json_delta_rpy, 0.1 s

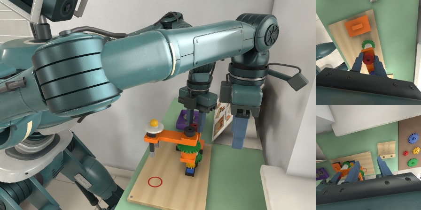R 540 -92 991, 0 0 -100, -1 -100 0, 50. L 436 108 884, -1 0 -100, 86 -51 -1, 30. Base. Camera 483 -530 1253, -23 88 -42, 97 25 0

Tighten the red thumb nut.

{"left": {"position": {"x": -0.4, "y": 0.3, "z": 0.0}, "rotation": {"roll": 0.0, "pitch": 0.0, "yaw": -11.7}, "grip": 0.20}}
